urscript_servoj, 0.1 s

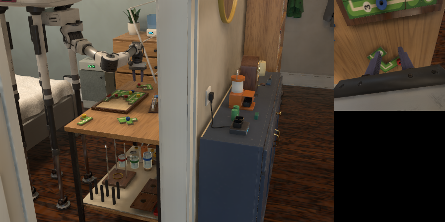R joints 30 76 -95 124 76 -94 -1, 567 216 58, 0 0 -100, -100 -9 0, 42. Torso joints 674. Base. Camera 1566 -1974 820, -32 87 -38, 94 34 -1
servoj([0.5259, 1.3271, -1.6517, 2.1685, 1.3245, -1.6452, -0.0176])
rq_move(158)
set_torso([0.674])
set_base([0.000, 0.000, 0.0000])

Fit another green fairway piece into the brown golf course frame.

servoj([0.4141, 1.3211, -1.6444, 2.1382, 1.3210, -1.6436, 0.0619])
